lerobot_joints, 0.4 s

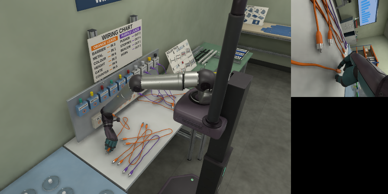R joints -27 98 -12 43 -118 -80 -13, 478 338 13, 1 58 -81, -99 13 8, 9, tips 12 30 124, 15 65 125, 6 44 75, -10 40 66, -22 39 60. Torso joints 931. Base. Camera -252 930 1055, 49 -66 -58, -81 -59 0
{"j1.pos": -27.2, "j2.pos": 97.9, "j3.pos": -12.4, "j4.pos": 42.9, "j5.pos": -118.1, "j6.pos": -79.8, "j7.pos": -12.5, "grip.pos": 10, "thumb_x.pos": 11.6, "thumb_y.pos": 30.2, "thumb_z.pos": 123.6, "index_x.pos": 15.2, "index_y.pos": 65.0, "index_z.pos": 125.0, "middle_x.pos": 6.1, "middle_y.pos": 44.1, "middle_z.pos": 74.6, "ring_x.pos": -10.1, "ring_y.pos": 40.0, "ring_z.pos": 66.2, "little_x.pos": -21.6, "little_y.pos": 39.2, "little_z.pos": 59.8, "t1.pos": 930.8, "forward.pos": 0.0, "left.pos": 0.0, "turn_left.pos": 0.0}

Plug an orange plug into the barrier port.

{"j1.pos": -27.3, "j2.pos": 98.6, "j3.pos": -12.4, "j4.pos": 41.9, "j5.pos": -118.2, "j6.pos": -80.1, "j7.pos": -11.9, "grip.pos": 5, "thumb_x.pos": 15.7, "thumb_y.pos": 33.3, "thumb_z.pos": 124.6, "index_x.pos": 15.3, "index_y.pos": 62.0, "index_z.pos": 125.0, "middle_x.pos": 6.0, "middle_y.pos": 44.0, "middle_z.pos": 74.6, "ring_x.pos": -10.1, "ring_y.pos": 40.0, "ring_z.pos": 66.3, "little_x.pos": -21.3, "little_y.pos": 39.2, "little_z.pos": 59.9, "t1.pos": 930.4, "forward.pos": 0.0, "left.pos": -0.1, "turn_left.pos": 0.0}
